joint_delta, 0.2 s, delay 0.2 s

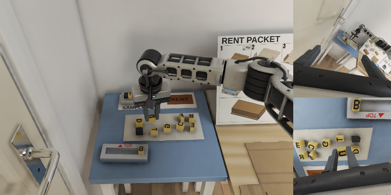R joints 2 76 0 73 -104 88 -120, 343 -614 69, 0 -1 -100, 97 24 0, 23. L joints 37 36 -18 119 -82 69 -4, 413 57 307, 16 -94 -29, -89 -27 37, 110. Torso joints 346. Camera 317 -48 648, 5 -75 -66, -100 -4 -4

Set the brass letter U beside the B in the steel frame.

R554470489555461553885494 L499500500500500500499500
